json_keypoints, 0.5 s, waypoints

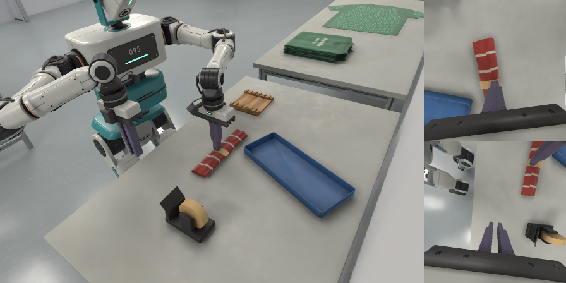R 437 -244 129, 9 1 -100, 99 11 9, 12. L 532 4 28, 1 0 -100, -99 -11 0, 0. Base. Camera 1065 -519 659, -57 53 -63, 73 68 -8
{"right": {"points": [426.3, -244.9, 248.2, 420.8, -245.5, 127.2, 453.0, -242.0, 130.1]}, "left": {"points": [531.0, 3.9, 148.5, 521.7, 2.6, 28.4, 541.6, 4.7, 28.5]}, "base": [0.0, 0.0, 0.000]}

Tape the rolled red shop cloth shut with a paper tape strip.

{"right": {"points": [426.9, -245.0, 247.6, 421.3, -245.6, 126.6, 453.5, -242.2, 129.5]}, "left": {"points": [531.3, 4.5, 152.4, 514.5, 2.6, 32.3, 548.3, 6.2, 32.4]}}
